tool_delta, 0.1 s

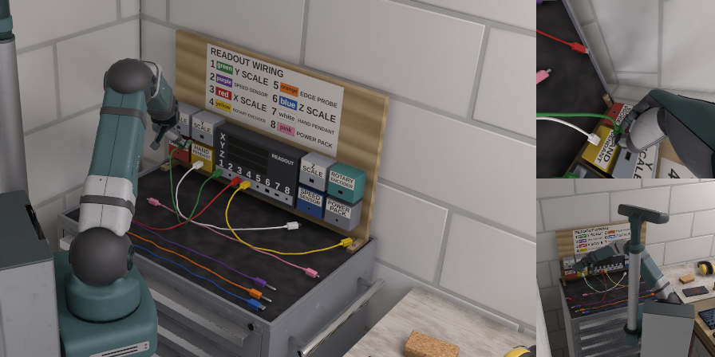R -168 976 1951, 56 74 36, -64 11 76, 1, tips 16 31 125, 17 53 121, 5 40 64. Base. Camera 1118, 3 48 88, 100 -6 0

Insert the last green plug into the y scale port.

R484492504502500501499t502518494i502487493m500500501 B500500500
